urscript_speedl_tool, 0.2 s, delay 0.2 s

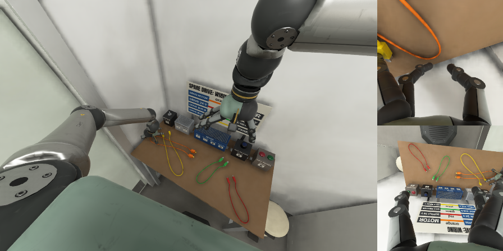R 132 331 253, 0 100 0, -94 0 35, 126, tips 0 -76 145, 23 103 129, 0 74 147, -23 103 129. L -299 772 555, -38 88 30, -82 -17 -55, 28, tips 0 24 145, 23 -104 128, 0 -22 147, -23 -103 129. Base. Camera 813, 0 76 65, 100 0 0

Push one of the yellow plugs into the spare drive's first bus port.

speedl(in_tool([0.000, 0.000, 0.000, 0.00, 0.00, 0.00]), a=5) # right
rq_move(0) # right
set_thumb([0.000, 0.000, 0.000]) # right
set_index([0.000, 0.000, 0.000]) # right
set_middle([0.000, 0.000, 0.000]) # right
set_ring([0.000, 0.000, 0.000]) # right
speedl(in_tool([0.005, -0.037, -0.003, 0.00, 0.00, 0.00]), a=5) # left
rq_move(199) # left
set_thumb([0.000, 0.000, 0.000]) # left
set_index([0.000, 0.000, 0.000]) # left
set_middle([0.000, 0.000, 0.000]) # left
set_ring([0.000, 0.000, 0.000]) # left
set_base([0.000, 0.000, 0.00])
